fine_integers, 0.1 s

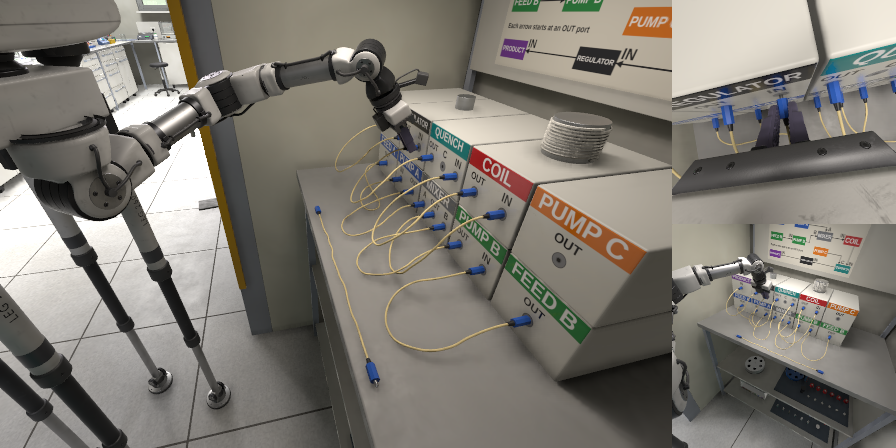R 767 413 181, 46 25 -85, 47 -88 0, 14. Base. Camera 787 -355 454, -22 80 -56, 97 26 0
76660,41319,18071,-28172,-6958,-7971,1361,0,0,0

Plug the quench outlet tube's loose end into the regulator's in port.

77599,41836,18069,-28142,-6951,-8041,0,-10,-6,0
